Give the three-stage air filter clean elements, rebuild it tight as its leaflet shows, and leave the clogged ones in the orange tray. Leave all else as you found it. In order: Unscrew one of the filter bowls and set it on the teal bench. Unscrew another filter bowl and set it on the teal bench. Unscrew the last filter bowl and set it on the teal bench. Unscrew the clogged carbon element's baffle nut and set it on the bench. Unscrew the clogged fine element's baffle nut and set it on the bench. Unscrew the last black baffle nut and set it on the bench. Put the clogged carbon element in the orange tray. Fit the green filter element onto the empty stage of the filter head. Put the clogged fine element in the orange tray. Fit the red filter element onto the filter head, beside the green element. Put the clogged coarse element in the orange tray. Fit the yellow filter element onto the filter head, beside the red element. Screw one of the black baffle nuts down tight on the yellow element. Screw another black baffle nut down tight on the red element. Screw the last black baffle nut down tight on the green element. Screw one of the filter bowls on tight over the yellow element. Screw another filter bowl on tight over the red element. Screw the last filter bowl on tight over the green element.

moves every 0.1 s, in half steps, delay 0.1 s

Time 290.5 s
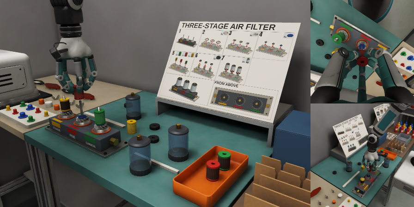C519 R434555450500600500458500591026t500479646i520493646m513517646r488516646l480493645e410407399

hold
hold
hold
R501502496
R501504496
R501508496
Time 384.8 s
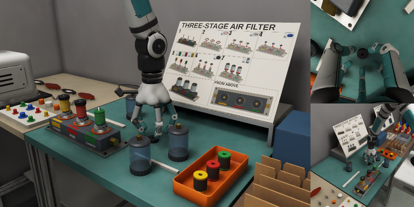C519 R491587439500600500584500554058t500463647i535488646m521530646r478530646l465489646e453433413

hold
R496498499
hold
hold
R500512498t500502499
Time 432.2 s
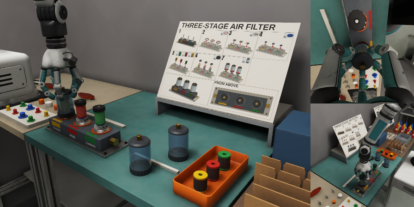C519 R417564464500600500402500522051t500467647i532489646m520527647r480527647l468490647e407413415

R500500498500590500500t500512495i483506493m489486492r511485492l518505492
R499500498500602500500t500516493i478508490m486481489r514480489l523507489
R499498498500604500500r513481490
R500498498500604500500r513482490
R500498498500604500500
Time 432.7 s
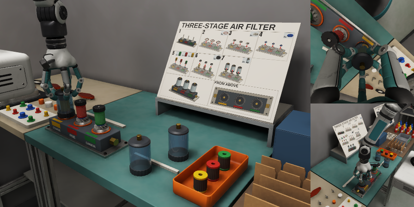C519 R417565464500600500455500589048t500468646i530490646m519526646r481526646l470490646e407413415

R500498498500604500500
R500498498500604500500
R499498498500604500500
R499498498502604500500
R500498498502604500500
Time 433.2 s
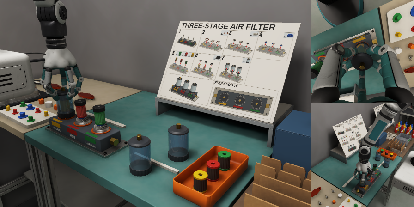C519 R417565464500600500549501587048t500468646i530490646m519526646r481526646l470490646e407413415

R500498498500604500500
R500498498500604500500
R500498498500604500500
R500496498500604500500
R500498498500604500500
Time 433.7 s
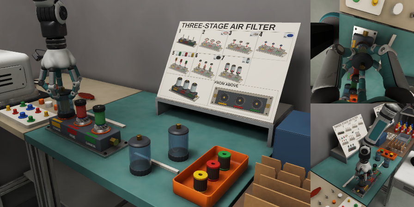C519 R417565464500600500600500506048t500468646i530490646m519526646r481526646l470490646e407413415

R500498498500604500500
R500496498500604500500
R500498498500604500500
R500498498500604498500
R500496498500604500500
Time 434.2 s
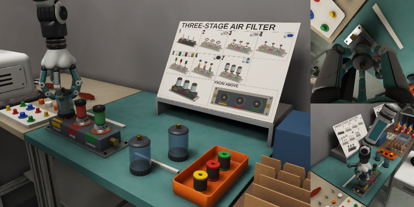C519 R417565464500600500560500420048t500468646i530490646m519526646r481526646l470490646e407413415

R500496498500596500500
R500498498500560500500
hold
R500496498500504500500m486483491l521505490
hold
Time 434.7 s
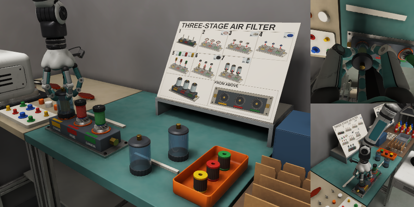C519 R417565464500600500508500400048t500468646i530490646m519526646r481526646l470491646e407413415

hold
R500496498500498500500t500511495i484506493m489487493r510486493l516505493
R500496498500496500500t500504499i494502498m496495498r504495498l506502498
R500498498500494500500t500499500i500499500m501500500r500501500l499500500
R501498496500494500500i500499500m501500500
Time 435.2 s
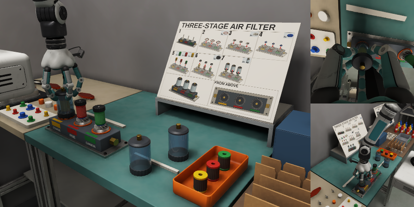C519 R417565464500600500510500400050t500468646i531490646m519527646r480526646l469490646e407413415

R501498496502494500500t500499500i501499500m501500500
R500498498502486500500t500499500m501500500r500500499l500500499
R500498498500452500500t500497500i503499500m502502500r499502500l498499500
R501498496500416500500r499503500l497499500
R501498496500400500500
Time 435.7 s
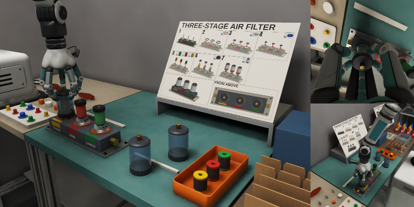C519 R417565464500600500537500407055t500465646i534489646m521529647r479528646l467489646e407413415

R501500496500398500500t500499500i502499500m501501500l497500500
R499500498500398500500t500499500m501501500l498500500
R499498498500398500500t500499500
R500498498500398500500t500499500i501500500
R501498496500400500500t500499500
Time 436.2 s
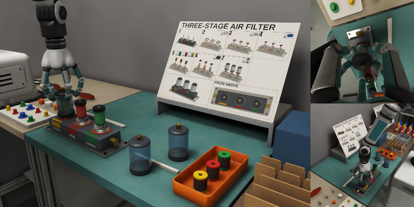C519 R417565464500600500598500478059t500463646i536488646m523530647r478530646l464489646e407413415

R501498496500400500500r499501500
R500498498500398500500
R500500498500398500500
R501500496500398500500
R501498496500398500500
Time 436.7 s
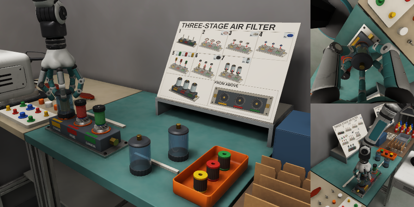C519 R417565464500600500574500568061t500462646i536488646m523531647r477531646l464489646e407413415

R500498498500398500500
R500498498500398500500
R500498498500398500500
R500498498500398500500
R501498496500398500500
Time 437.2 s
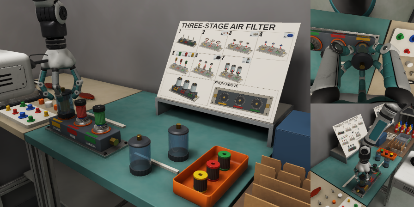C519 R417565464500600500485500599061t500462646i536488646m523531647r477531646l464489646e407413415

R499498496500400500500
R499498498500400500500
R500500498500398500500
R500500498500398500500
R500498498500398500500
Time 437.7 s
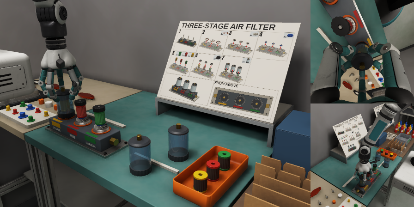C519 R417565464500600500410500544061t500462646i536488646m523531647r477531646l464489646e407413416

R501498496500400500500
R501498496502434500500
R500498498502474500500
hold
hold
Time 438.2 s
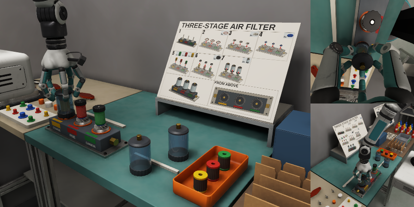C519 R417565464500600500401500486061t500462646i536488646m523531647r477531646l464489646e407413415

R501498496500504500500i499500500m499499500r501499500l501500500
R501498496500508500500t500504500i496501500m497496500r503497500l504501500
R500498498500510500500r503496500
R499498498500512500500t500504500i496502500m497496500r503496500l504501500
R499498498500522500500t500504500i496502500m498498500r503496500l504501500
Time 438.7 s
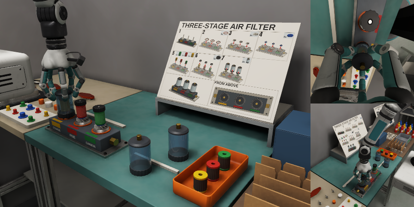C519 R417565464500600500400500492054t500465646i533489646m521528647r479528647l467489646e407413415

R500498498500538500500t500504500i496502500m499500499r503496500l504501500
R500500498500566500500t500501500i499501500m498498499r501499500l501500500
R501500496500590500500t500506497i490503496m492490495r506492496l509503496
R501500496500602500500t500512495i482506492m487483492r510485492l517505493
R500500498500604500500t500516493i477508489m485480489r513480489l522507490
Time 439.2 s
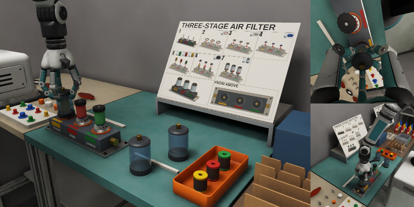C519 R417565464500600500412500548049t500467646i531489646m520526646r481526647l469490646e407413415

R500498498500604500500r513481489l521506490
R501498496500604500500i479508490r513482490
R501498496500604500500
R501498496500602500500
R499498496500602500500
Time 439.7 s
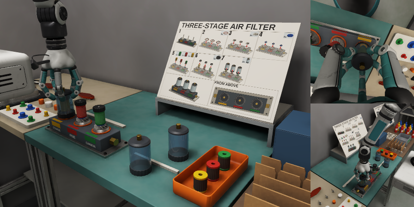C519 R417565464500600500492500600048t500468646i531489646m519526646r482526646l470490646e407413416

R499498496500604500500
R499498498500604500500
R499498498500604500500
R500498498500604500500
R500498498500604500500
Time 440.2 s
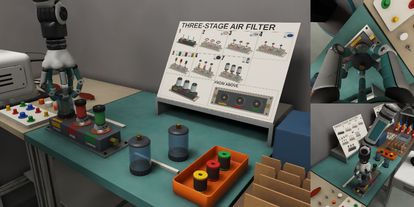C519 R417565464500600500579500562048t500468646i531489646m519526646r482526646l470490646e407413416

R499498498500604500500
R499498498500604500500i479510490m486481490r512481490
R500498498500596498500i480512490m484483490r510480490l521502491
R500498498500496500500i481516490m481486490r506477490l523497491
Ri484520490m477490491r501475490l524491491
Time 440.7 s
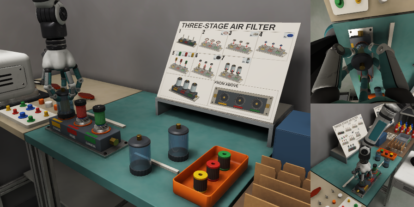C519 R417565464500600500599500483048t500468646i527484646m524520646r488529646l468498645e407413416

hold
Ri484516490m483486490r508478489l526496489
hold
R501498496500500500500
hold
Ri485515491m484487491r509477489l527496489
hold
Rm483488491r508477489l527495488
R500498498500500500500
